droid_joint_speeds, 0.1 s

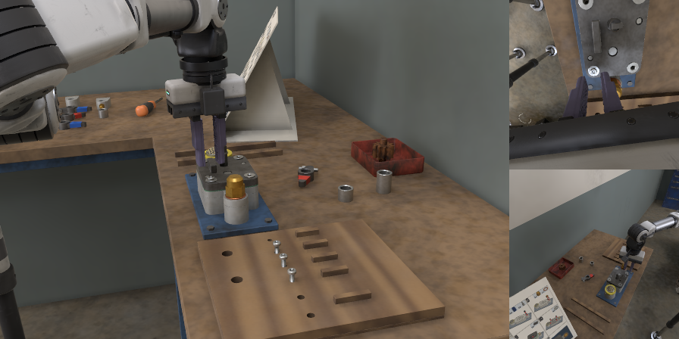R joints 86 108 -69 142 -63 88 -38, 510 -42 105, 0 0 -100, 99 12 0, 20. Torso joints 480. Base. Camera 400 -822 383, 21 91 -36, 97 -24 -3

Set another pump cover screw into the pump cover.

[0.10, -0.33, 0.16, -0.31, -0.11, 0.48, -1.59, 0.82, 0.000, 0.000, 0.000, 0.00]
